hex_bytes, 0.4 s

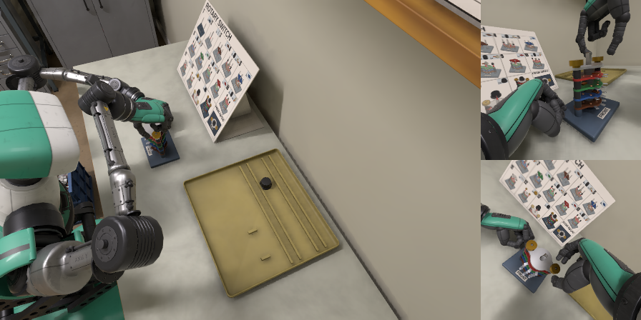R -231 665 567, 0 100 0, 79 0 61, 34, tips 15 23 124, 24 71 125, 6 71 125, -10 40 66, -21 39 60. L -240 784 669, 39 67 -64, -87 50 0, 0, tips 21 -44 80, 17 -48 124, 6 -43 74, -10 -40 67, -22 -39 60. Base. Camera 806, 2 82 58, 100 -2 0

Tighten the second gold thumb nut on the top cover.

801811824800800800A0D800800800800800800800800800800800800800800800801805803800800800FFF8008008008017E4800800800800800800800800800800800800800
